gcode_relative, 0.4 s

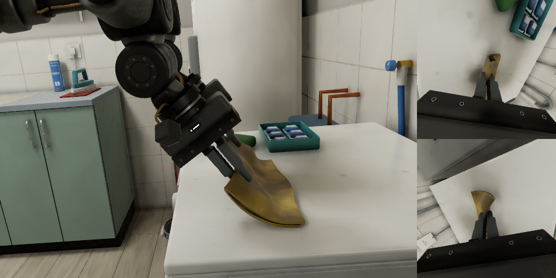R 630 -92 65, 57 0 -82, -82 0 -57, 5. L 630 79 65, 57 0 -82, 82 1 57, 5. Camera 594 -564 266, -2 96 -28, 100 0 -7

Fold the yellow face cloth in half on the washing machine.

T1 G91 G1 X-34.4 Y0.8 Z-24.5 A0.3 B-1.1 C0.0 S0.0
T2 G91 G1 X-34.4 Y0.0 Z-25.2 A-0.3 B-0.8 C0.0 S4.3
